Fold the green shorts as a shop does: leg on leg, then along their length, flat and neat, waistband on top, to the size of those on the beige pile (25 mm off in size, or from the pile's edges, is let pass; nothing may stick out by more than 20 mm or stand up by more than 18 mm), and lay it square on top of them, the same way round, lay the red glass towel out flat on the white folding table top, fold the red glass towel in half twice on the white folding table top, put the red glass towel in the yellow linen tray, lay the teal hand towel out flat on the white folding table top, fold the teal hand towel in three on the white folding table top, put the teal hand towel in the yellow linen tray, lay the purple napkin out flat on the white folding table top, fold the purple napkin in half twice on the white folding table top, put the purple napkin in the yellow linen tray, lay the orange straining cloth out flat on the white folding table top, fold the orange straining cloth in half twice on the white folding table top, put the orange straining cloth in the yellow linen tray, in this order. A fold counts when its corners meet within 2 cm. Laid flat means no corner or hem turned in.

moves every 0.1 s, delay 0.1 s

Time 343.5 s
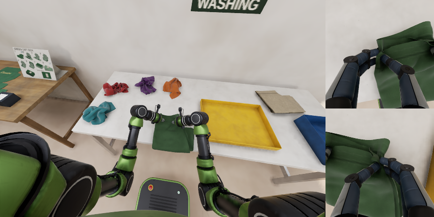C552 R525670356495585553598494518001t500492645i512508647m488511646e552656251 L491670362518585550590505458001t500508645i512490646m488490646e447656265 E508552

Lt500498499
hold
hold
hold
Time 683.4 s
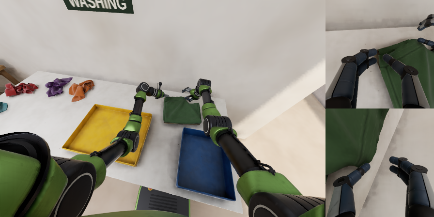C552 R551675424452563561465422552043t500469645i512530646m488530647e565617313 L504668416535572560590494456012t500515646i512486647m488486647e457641304 E508552

R510506497
R510507496t500491501
R511507496
R511505495t500488502
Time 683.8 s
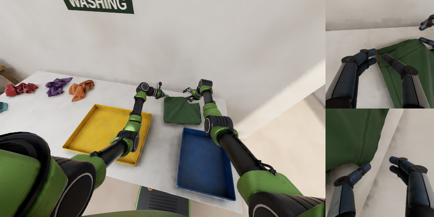C552 R553676424451562561466422552041t500472645i512530646m488530647e567617313 L504668416535572560590494456012t500515646i512486647m488486647e457641305 E508552

R512503495t500487502
R511501494t500486502
R510499494t500486502
R509497494t500486501
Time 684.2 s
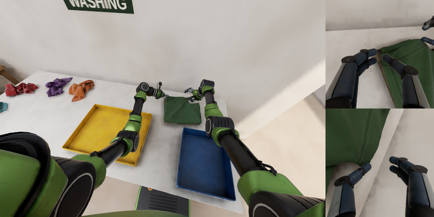C552 R557676423452562561466422552041t500472645i512530646m488530647e568618313 L504668416535572560590494456012t500515646i512486647m488486647e457641305 E508552

R508496493t500487501
R507494493500498500500
R506493492500497500500
R506493493500496500500t500494500
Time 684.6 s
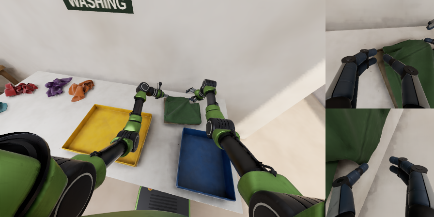C552 R558673422451562561465422552049t500464646i512530646m488530647e569618311 L503667415534572560590494456012t500515646i512486647m488486647e457640304 E508552

R505493493500495500500t500497500
R505493493500494500500t500500499
R504492493500494501500t500506499
R504492493501495501500t500508499
